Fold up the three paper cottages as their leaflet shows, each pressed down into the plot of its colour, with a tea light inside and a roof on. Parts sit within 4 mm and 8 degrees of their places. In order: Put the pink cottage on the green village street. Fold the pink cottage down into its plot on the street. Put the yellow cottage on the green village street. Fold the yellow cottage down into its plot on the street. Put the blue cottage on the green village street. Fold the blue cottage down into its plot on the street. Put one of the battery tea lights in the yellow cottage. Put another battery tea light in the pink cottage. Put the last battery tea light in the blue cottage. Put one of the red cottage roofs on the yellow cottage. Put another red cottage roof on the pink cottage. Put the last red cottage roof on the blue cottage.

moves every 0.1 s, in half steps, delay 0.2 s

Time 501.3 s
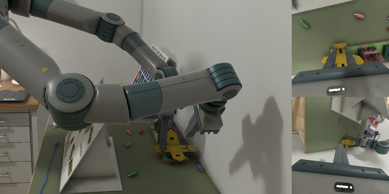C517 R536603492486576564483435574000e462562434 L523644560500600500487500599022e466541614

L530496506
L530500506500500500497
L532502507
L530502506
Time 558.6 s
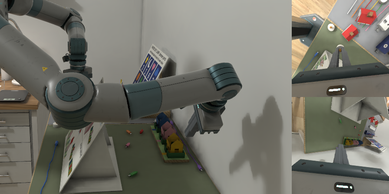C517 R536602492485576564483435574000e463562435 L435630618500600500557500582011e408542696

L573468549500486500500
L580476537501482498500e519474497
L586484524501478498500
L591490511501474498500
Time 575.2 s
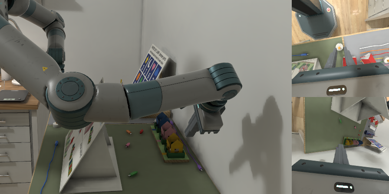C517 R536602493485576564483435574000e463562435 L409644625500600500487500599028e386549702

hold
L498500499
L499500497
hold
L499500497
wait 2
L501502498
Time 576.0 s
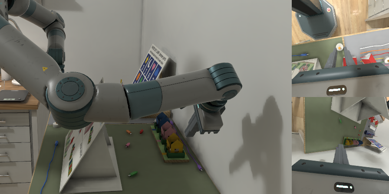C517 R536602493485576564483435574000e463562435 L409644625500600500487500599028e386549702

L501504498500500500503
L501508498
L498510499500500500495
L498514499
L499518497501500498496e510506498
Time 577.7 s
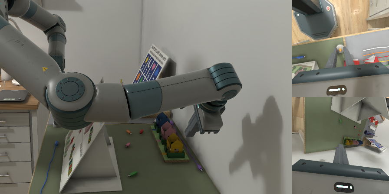C517 R536602493485576564483435574000e463562435 L409651624501600500487500599025e388553700

hold
hold
L498498499500500500496
hold
L498498499500500500496
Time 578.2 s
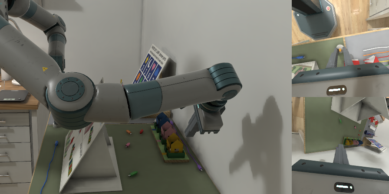C517 R536602493485576564483435574000e463562435 L409651624500600500487500599021e388553700

hold
L498500499500500500497
hold
L498500499500500500497
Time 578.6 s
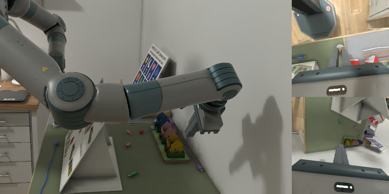C517 R536602493485576564483435574000e463562435 L409651624500600500487500599013e388553700

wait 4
L501490498
L504480500
L513466499
L522452501
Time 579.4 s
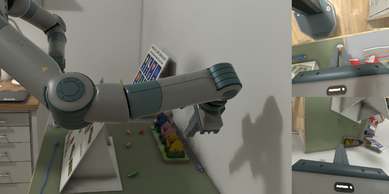C517 R536603493485576564483435574000e463562435 L409651624500600500487500599011e388553700

L534440502
L544432504
L552428505
L560428508
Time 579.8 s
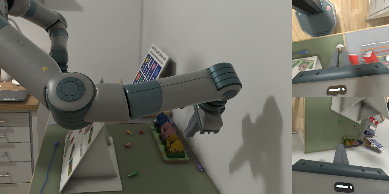C517 R536602493485576564483435574000e463562435 L413643624500600500487500599011e389550701

L566434509
L574444510
L580454512
L584462517e537468496
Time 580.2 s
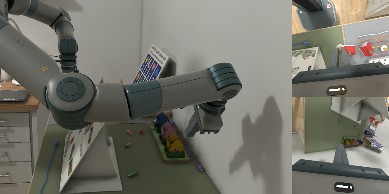C517 R536602493485576564483435574000e463562435 L423632625500600500487500599011e393543702

L586464517
L589466516
L590468514
L592472513
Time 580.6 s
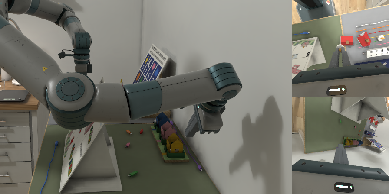C517 R537602493485576564483435574000e463562435 L437626628500600500487500599011e399538702

L591480511
L590490508
L592494504e553494477
L592496504
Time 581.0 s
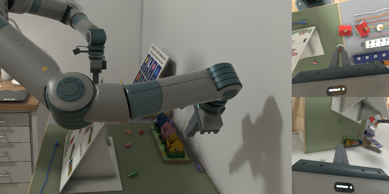C517 R537603493485576564483435574000e463562435 L453622630500600500487500599011e405536699

L592494503
L595494502
L595492502
L594494499
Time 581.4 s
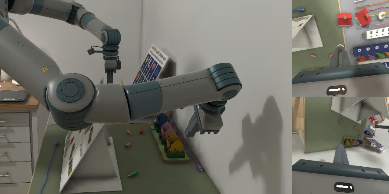C517 R537603493485576564483435574000e463562435 L468621631500600500487500599011e414535695

L589494495
L586496487
L578496470
L571498452
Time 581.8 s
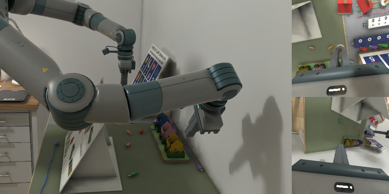C517 R537602492485576564483435574000e463562435 L483621631499600500487500599011e423535690

L564500438
L559502429
L555504428
L555504428
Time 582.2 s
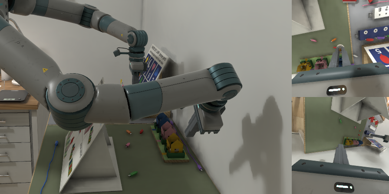C517 R537603492485576564483435574000e463562434 L495621623500600500487500599011e433536681

L555504428499500497500
L556504426
L556506424
L558508425
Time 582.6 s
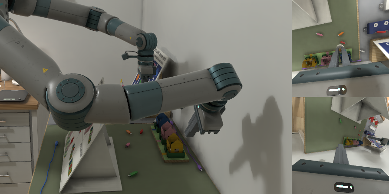C517 R537603492485576564483435574000e463562434 L505622611500600500487500599011e443538671

L558508425
L559508429
L560510436
L563516451
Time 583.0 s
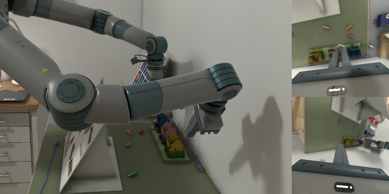C517 R537603492485576564483435574000e463562434 L513623601500600500487500599011e451540658

L561524470
L556528485
L545526496
L534518502
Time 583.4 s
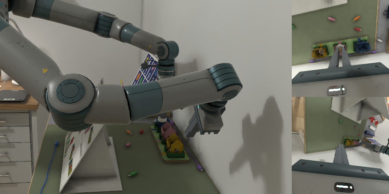C517 R537603492485576564483435574000e463562434 L525627591500600500487500599011e458542644

L518510503
hold
hold
hold
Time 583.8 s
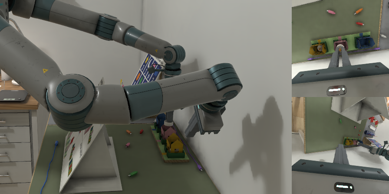C517 R537603492485576564483435574000e463562434 L530630591500600500487500599011e460543637

hold
hold
hold
L498498504
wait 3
L496500500
